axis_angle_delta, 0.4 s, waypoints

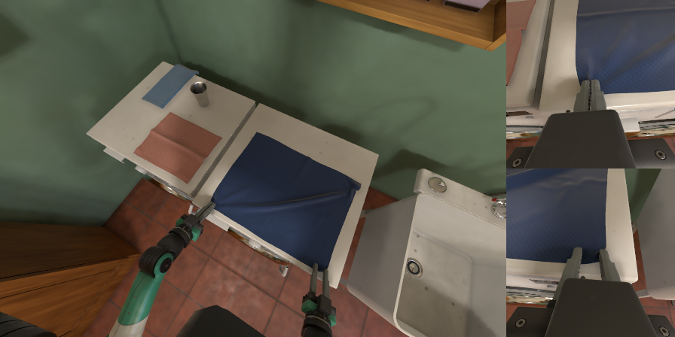R 257 -226 16, 78 0 -62, 0 -100 0, 25. L 260 216 18, 78 0 -62, 0 -100 0, 2. Base. Camera 249 27 669, 32 18 -93, 48 -88 0

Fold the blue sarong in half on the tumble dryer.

right position: 0.0 -0.4 -0.2; gripper: 1.5
left position: 0.0 0.0 0.0; gripper: 0.0
base: 0.0 0.0 0.0
